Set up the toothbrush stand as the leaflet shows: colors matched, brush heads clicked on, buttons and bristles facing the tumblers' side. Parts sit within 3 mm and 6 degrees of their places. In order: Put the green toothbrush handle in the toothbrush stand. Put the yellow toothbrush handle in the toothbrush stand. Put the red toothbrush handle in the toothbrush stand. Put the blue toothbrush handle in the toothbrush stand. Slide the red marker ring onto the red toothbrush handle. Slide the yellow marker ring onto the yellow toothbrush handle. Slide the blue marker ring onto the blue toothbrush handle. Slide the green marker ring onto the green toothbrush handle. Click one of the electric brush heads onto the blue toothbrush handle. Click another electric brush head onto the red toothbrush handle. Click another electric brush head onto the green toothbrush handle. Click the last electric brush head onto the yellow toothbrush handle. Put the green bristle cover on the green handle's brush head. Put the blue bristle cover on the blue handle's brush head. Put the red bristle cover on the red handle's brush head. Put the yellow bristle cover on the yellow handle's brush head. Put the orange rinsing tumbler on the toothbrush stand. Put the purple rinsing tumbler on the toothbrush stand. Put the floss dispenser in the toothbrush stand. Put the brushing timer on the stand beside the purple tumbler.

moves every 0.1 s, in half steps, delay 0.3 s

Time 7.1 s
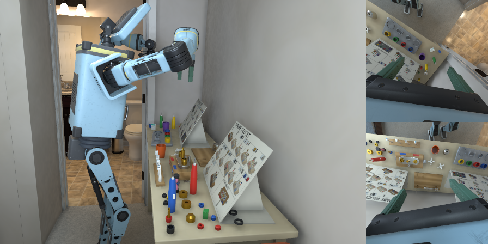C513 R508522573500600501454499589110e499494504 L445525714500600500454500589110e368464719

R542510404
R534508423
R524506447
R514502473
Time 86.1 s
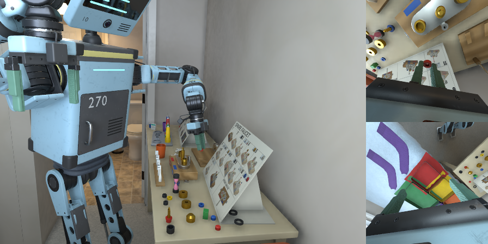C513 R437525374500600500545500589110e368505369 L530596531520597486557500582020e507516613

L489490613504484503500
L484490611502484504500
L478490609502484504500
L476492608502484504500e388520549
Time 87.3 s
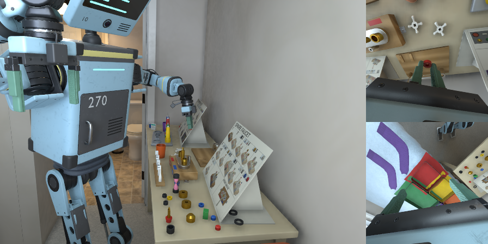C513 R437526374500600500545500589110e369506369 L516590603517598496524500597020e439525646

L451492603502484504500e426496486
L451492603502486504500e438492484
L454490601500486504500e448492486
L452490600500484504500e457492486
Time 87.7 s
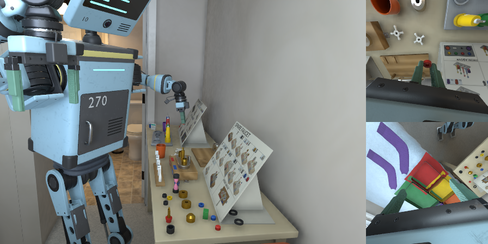C513 R437525374500600500545500589110e368505369 L506588624516599498512500599020e421524643

L452492600502484504500e462494487
L450492601501484502500e468494489
L450492601501484502500e478494491
L451492598502484504500e486494494
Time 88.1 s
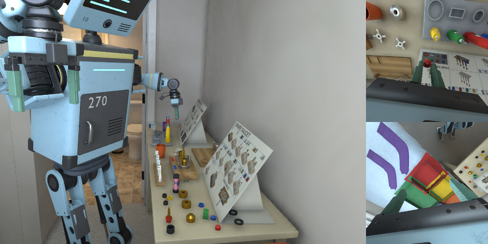C513 R437526374500600500545500589110e368506369 L496586646514599499501500600020e411523640

L456492591502486504500
L460492580499488503500
L470502557501490502500
L483512533501494502500
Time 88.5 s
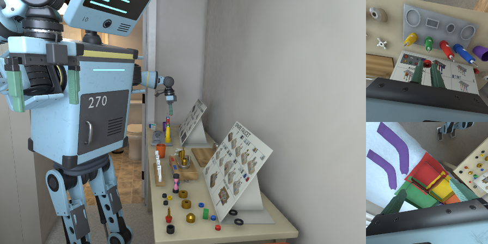C513 R437526374500600500545500589110e368505369 L485584668512599501490500599020e407522639

L494512514
hold
hold
L500500500
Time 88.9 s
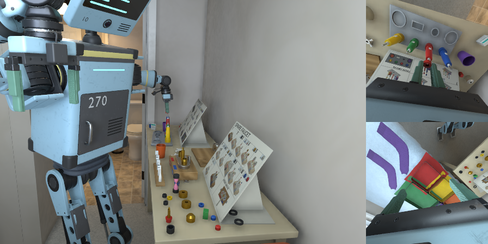C513 R437525374500600500545500589110e368505369 L480584678510599502484500599020e408521639

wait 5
L508506503
L516512505
L513518504
L507522501502500499500
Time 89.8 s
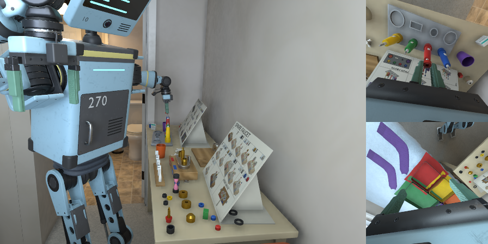C513 R437525374500600500545500589110e368505369 L480585679510599502484500599020e409522639

L503522501
L503520501
L503516501
L500510500
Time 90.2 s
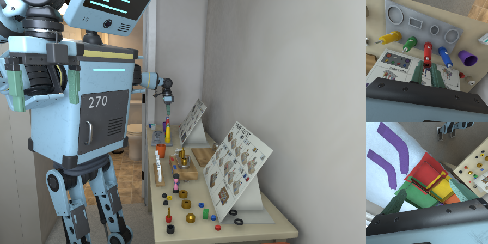C513 R437525374500600500545500589110e368505369 L482589680510599502484500599020e410523640

L496506497
L495504498499500498500
L496504497502500486500
L499504498503500474500e467456487
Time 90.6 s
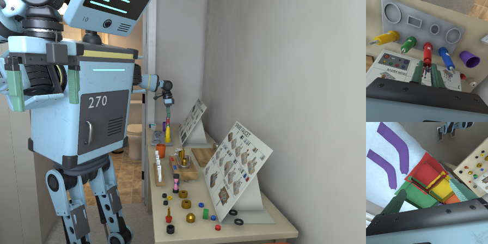C513 R437525374500600500545500589110e368505369 L483592680511599502484499599020e411524640

L499504498504502469500e479392495
L498502501505500470500e498386496
L499500503504498480500e500434496
hold
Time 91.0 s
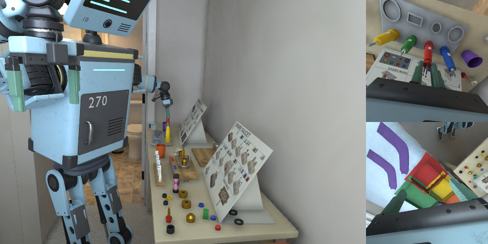C513 R437525374500600500545500589110e368506369 L482593679523597504484500599020e406515638

hold
hold
hold
hold
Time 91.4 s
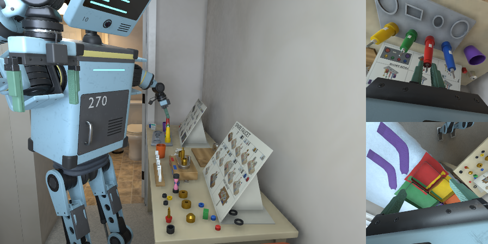C513 R437525374500600500545500589110e368505369 L482593679534594506484500599020e406507638

L500502500e505494502
L501506502500500500514e508492503
Le507494501
hold
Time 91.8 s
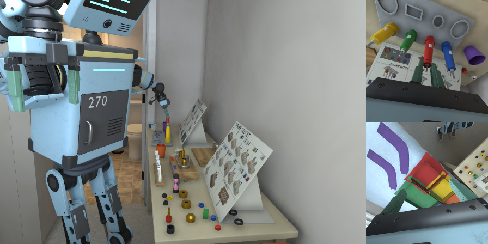C513 R437525374500600500545500589110e368505369 L482593679534594506484500599020e406507638

hold
hold
hold
L500474500500502500507e505470497
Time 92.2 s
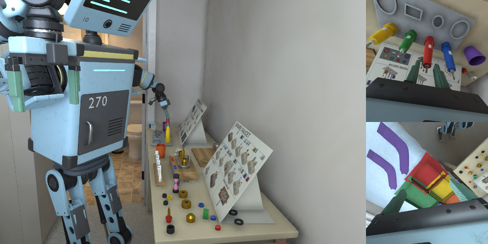C513 R437525374500600500545500589110e369506369 L482594680534594506484500599034e408505638

L504450494500504500500e505450493
L513444473501506502500e504446491
L526452449499510503500e512444492
L538472428500514504500e524448495
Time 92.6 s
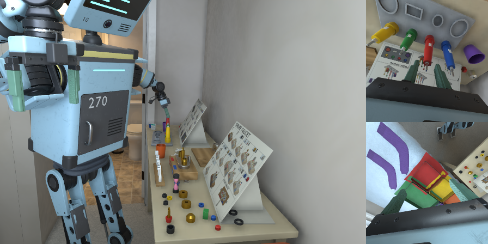C513 R437525374500600500545500589110e368506369 L482591680534594506485500599041e408503638

L547490411500518504500e533458499
L552500403498518505500e541464502
L553502400498516505500
L552502398499516503500
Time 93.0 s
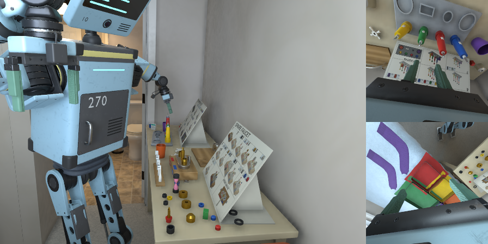C513 R437526374500600500545500589110e368505369 L490582665532595503495499600041e413489636

L552500398499516503500
L552500398500516504500
L553502400500516504500
L553502400500516504500
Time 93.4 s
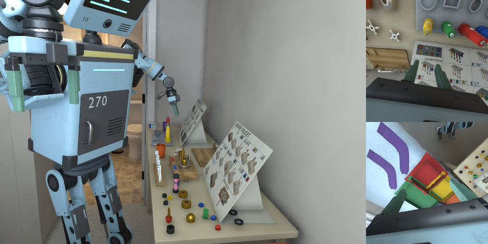C513 R437525374500600500545500589110e368505369 L501582643529596499507499600041e425482637

L553502400499516503500
L552502398499516503500e568522511
L552502398500516504500e571534512
L549500397502516504500e574540510
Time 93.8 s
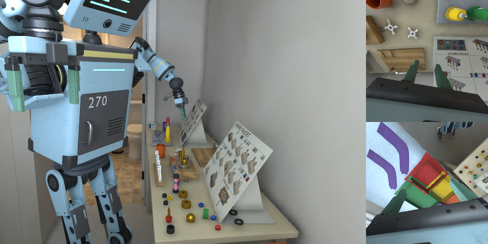C513 R437525374500600500545500589110e368505369 L512583621525597496519499598041e440480638

L544500395502516504500
L538498392500516504500
L530500389500518504500
L523500390502518504500
